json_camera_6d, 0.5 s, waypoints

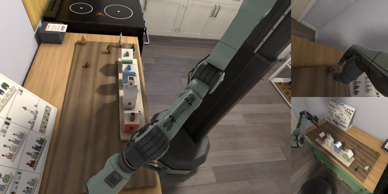R -148 282 554, -48 33 81, -54 61 -57, 21, tips 20 28 149, 20 84 150, 8 52 89, -13 48 79. Base. Camera 695, 15 -61 -78
{"arm": {"position": [-0.148, 0.282, 0.554], "rotation": [0.685, 0.719, 0.119, -0.544, 0.613, -0.572], "gripper": 0.021, "thumb": [0.020, 0.028, 0.149], "index": [0.020, 0.084, 0.150], "middle": [0.008, 0.052, 0.089], "ring": [-0.013, 0.048, 0.079]}, "base": [0.000, 0.000, 0.000]}

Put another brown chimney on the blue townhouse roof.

{"arm": {"position": [-0.152, 0.301, 0.577], "rotation": [0.685, 0.719, 0.116, -0.543, 0.610, -0.578], "gripper": 0.021, "thumb": [0.019, 0.028, 0.149], "index": [0.019, 0.084, 0.150], "middle": [0.008, 0.052, 0.089], "ring": [-0.013, 0.048, 0.080]}, "base": [0.000, 0.000, 0.000]}
